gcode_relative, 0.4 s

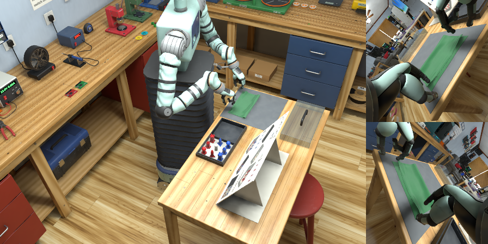R 283 -161 56, 1 1 -100, 99 16 2, 16, tips 13 19 104, 13 59 105, 5 37 62. L 316 8 46, 0 0 -100, -86 52 0, 16, tips 13 -20 104, 13 -59 105, 5 -37 62. Base. Camera 451 -1616 1320, -21 69 -69, 97 23 -6

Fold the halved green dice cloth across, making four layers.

T1 G91 G1 X42.3 Y-15.4 Z-3.5 A0.4 B-1.5 C33.0 S15.6
T2 G91 G1 X-3.3 Y-71.1 Z6.9 A0.3 B0.3 C-30.0 S15.5
